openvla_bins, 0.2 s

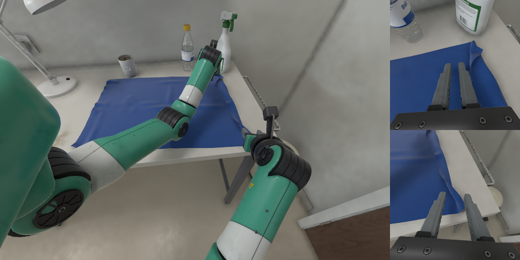R 180 7 491, 14 -23 96, 98 14 -11, 36. L 68 -254 726, 9 -12 99, 99 9 -8, 14. Base. Head 80 50. Camera 559, 0 -64 -77

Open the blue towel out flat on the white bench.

128 128 128 128 128 128 114 126 145 133 111 123 123 43 128 128 128 128 128
